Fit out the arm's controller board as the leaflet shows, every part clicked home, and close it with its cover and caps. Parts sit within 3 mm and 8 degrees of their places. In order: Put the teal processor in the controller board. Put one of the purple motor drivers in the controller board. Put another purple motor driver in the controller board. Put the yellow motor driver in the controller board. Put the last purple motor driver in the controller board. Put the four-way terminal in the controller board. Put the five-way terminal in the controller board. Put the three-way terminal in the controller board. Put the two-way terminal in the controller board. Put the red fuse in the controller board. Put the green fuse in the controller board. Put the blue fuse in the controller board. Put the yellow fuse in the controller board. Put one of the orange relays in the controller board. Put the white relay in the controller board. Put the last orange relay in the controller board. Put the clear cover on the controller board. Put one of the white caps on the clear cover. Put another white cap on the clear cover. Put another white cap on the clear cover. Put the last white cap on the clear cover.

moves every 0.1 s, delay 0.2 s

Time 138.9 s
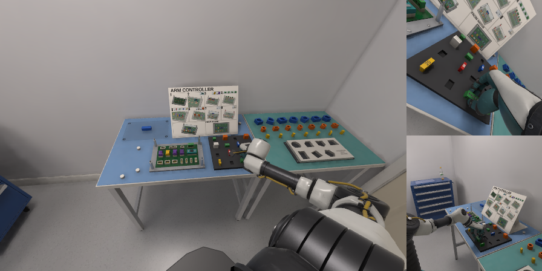C542 R560662382514599501491501600010t515533624i523558626m505558625r490541557l479541552e597597288 E464540

R500493499
R499493499
R498493500
R497491501
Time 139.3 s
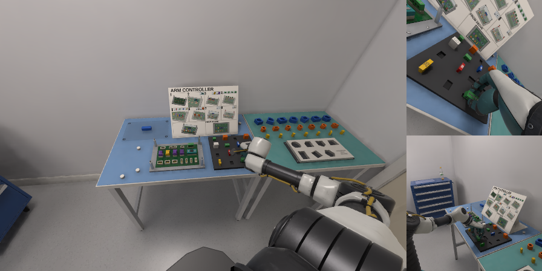C542 R561660382514599501491500600010t515533624i522558625m505558625r490542556l478541551e598594290 E464540

R494489502
R489488504
R484489506501499500500
R478490508502499500500
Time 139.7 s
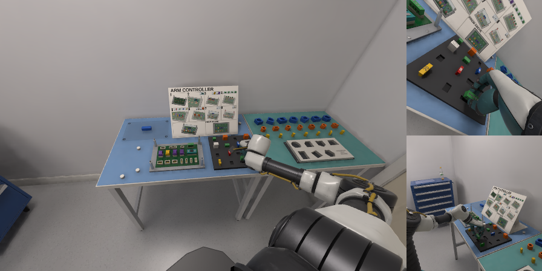C542 R559657382514599501491500600010t515533624i522558625m505558625r490542556l478541551e599591291 E464540

R473490508
R468490509501500500500
R464491509501500500500
R462493509
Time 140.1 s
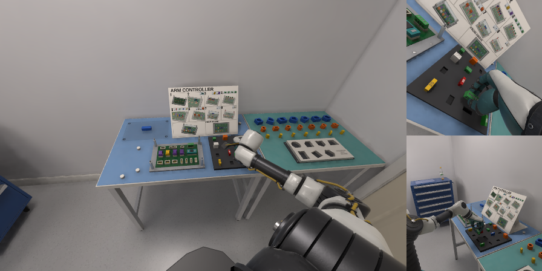C542 R550654386513599503490499600010t515533624i522558625m505558625r490542556l478541551e591602291 E464540

R462495509501500500500
R461496510
R461496510
R461495509
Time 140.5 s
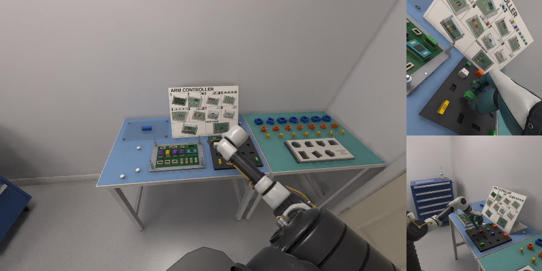C542 R535652390513599503490498599010t515533624i522558625m505558625r490542556l478541551e571617294 E464540

R463495507
R464496507
R464496508
R462497507
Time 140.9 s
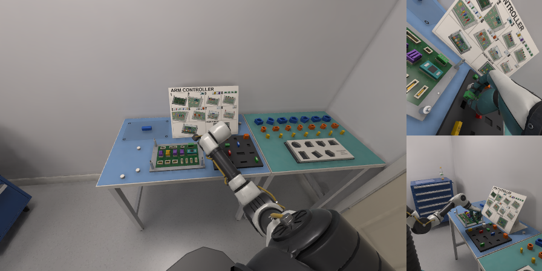C542 R520650394513599503490498599010t515533624i522558625m505558625r490542556l478541551e550624297 E464540

R461498505
R460499502
R460498502
R462498503
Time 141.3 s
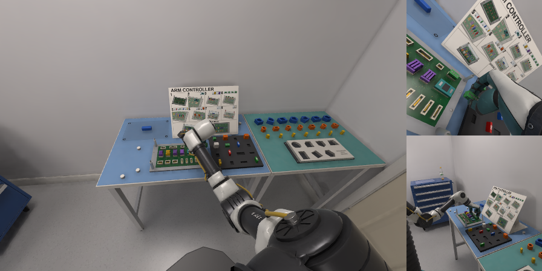C542 R504650397513599503490498599010t515533624i522558625m505558625r490542556l478541551e532623300 E464540

R464499504t502528488r500501500
R465499505
R464498508
R464498509
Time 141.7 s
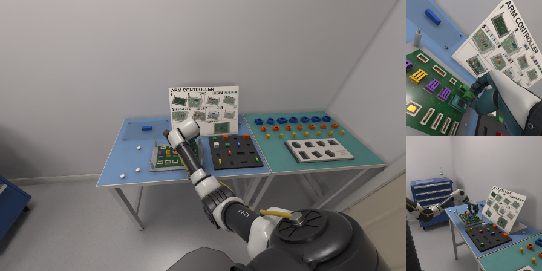C542 R489651400513599503490498599010t514533624i522558625m505558625r490543556l478541551e518620301 E464540

R463499510
R464500509
R468500507
R476503504
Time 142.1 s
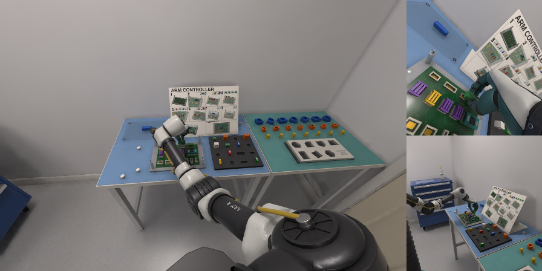C542 R474651404513599503490498599010t514533624i522558625m505558625r490543556l478542551e505613305 E464540

R483506501
R490508500
R495509499
R498506499
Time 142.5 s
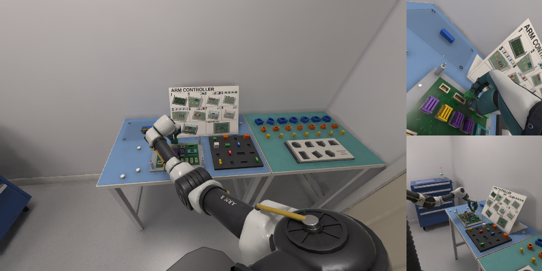C542 R465653406513599503490498599010t514533624i522558625m505558625r490543556l478541551e498605308 E464540

R499504498
hold
R500499498
hold
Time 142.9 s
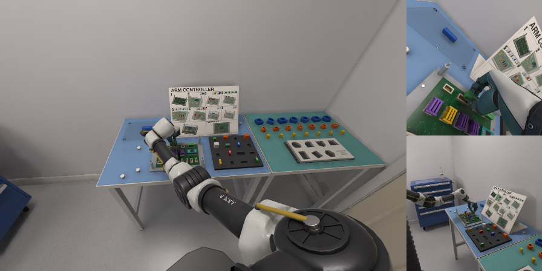C542 R464656406513599504490498599010t514533624i522558625m505558625r490543556l478541551e497604308 E464540

hold
hold
hold
hold
R501498498
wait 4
